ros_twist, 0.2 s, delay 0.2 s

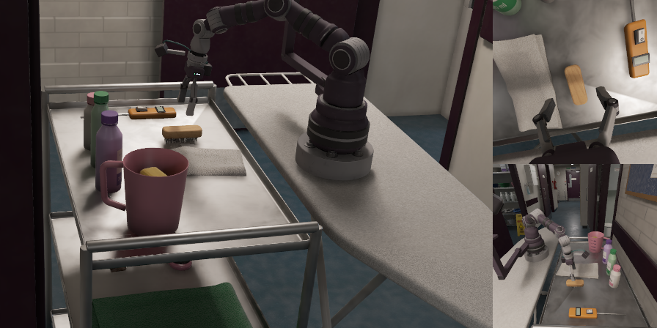R 283 -238 934, 17 1 -99, 0 -100 0, 70. Camera 759 1489 1677, -31 -84 -44, -95 30 9

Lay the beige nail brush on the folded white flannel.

twist: {linear: {x: -0.001, y: -0.009, z: -0.060}, angular: {x: 0.00, y: 0.00, z: 0.00}}
gripper: {position: 0.073}
